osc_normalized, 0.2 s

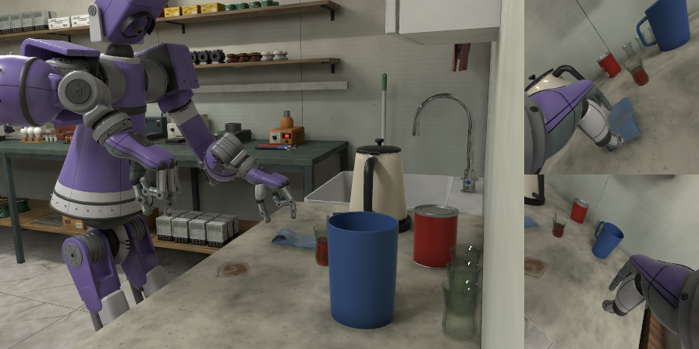R 390 -371 205, 0 0 -100, 98 20 0, 11, tips 15 28 124, 15 65 125, 7 43 74, -10 40 66. L 424 77 69, 22 2 -97, -97 -9 -22, 35, tips 15 -12 124, 15 -81 126, 7 -44 74, -10 -40 66. Camera 888 -1010 415, -42 89 -20, 91 42 -4

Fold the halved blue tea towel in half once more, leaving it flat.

[0.000, 0.000, 0.000, 0.000, 0.000, 0.000, 0.77, 0.000, 0.000, 0.000, 0.000, 0.000, 0.000, 0.000, 0.000, 0.000, 0.000, 0.000, 0.000, 0.000, 0.000, 0.000, 0.000, 0.000, 0.000, 0.27, 0.000, 0.000, 0.000, 0.000, 0.000, 0.000, 0.000, 0.000, 0.000, 0.000, 0.000, 0.000]
